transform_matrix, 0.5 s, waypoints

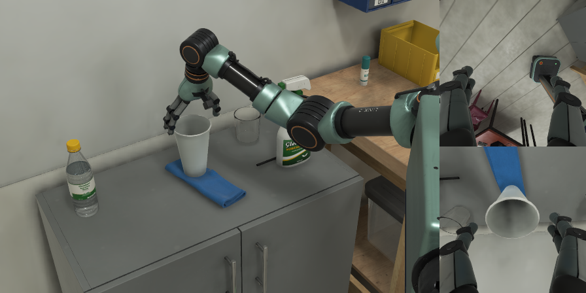R 641 -514 191, 18 -18 -97, 71 71 0, 122, tips 0 -70 145, 12 69 147, -12 69 147. L 402 578 460, 0 0 -100, 0 -100 0, 126, tips 0 75 145, 12 -74 147, -12 -74 147. Camera 222 686 979, 23 -79 -57, -97 -26 -3
right matrix: -0.684 0.706 0.183 0.641 0.682 0.708 -0.182 -0.514 -0.258 0.000 -0.966 0.191; gripper: 0.122; thumb: 0.000 -0.070 0.145; index: 0.012 0.069 0.147; middle: -0.012 0.069 0.147
left matrix: 1.000 0.000 -0.002 0.402 0.000 -1.000 -0.001 0.578 -0.002 0.001 -1.000 0.460; gripper: 0.126; thumb: 0.000 0.075 0.145; index: 0.012 -0.074 0.147; middle: -0.012 -0.074 0.147

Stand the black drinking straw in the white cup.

right matrix: -0.310 0.902 0.300 0.609 0.897 0.382 -0.223 -0.528 -0.316 0.200 -0.928 0.191; gripper: 0.085; thumb: 0.000 -0.054 0.146; index: 0.012 0.046 0.147; middle: -0.012 0.046 0.147
left matrix: 1.000 0.000 -0.002 0.401 0.000 -1.000 0.000 0.578 -0.002 0.000 -1.000 0.460
